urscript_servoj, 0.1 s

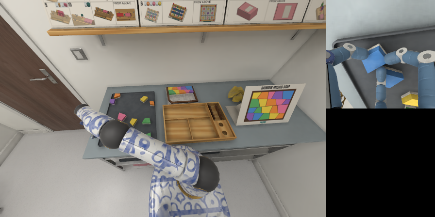R joints -70 65 -24 54 24 64 86, 373 537 37, 0 0 -100, 80 -60 0, 28, tips 0 -30 133, 14 8 130, -17 11 131. Torso joints 587. Base. Camera 15 147 744, 61 -4 -79, -6 -100 0
servoj([-1.2293, 1.1392, -0.4239, 0.9483, 0.4255, 1.1250, 1.5005])
rq_move(205)
set_thumb([0.000, -0.030, 0.133])
set_index([0.014, 0.008, 0.130])
set_middle([-0.017, 0.011, 0.131])
set_torso([0.587])
set_base([0.000, 0.000, 0.0000])

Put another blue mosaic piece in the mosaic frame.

servoj([-1.2267, 1.0962, -0.4279, 0.9481, 0.4118, 1.1665, 1.4931])
rq_move(231)
set_thumb([0.000, -0.026, 0.131])
set_index([0.013, 0.007, 0.130])
set_middle([-0.014, 0.006, 0.129])
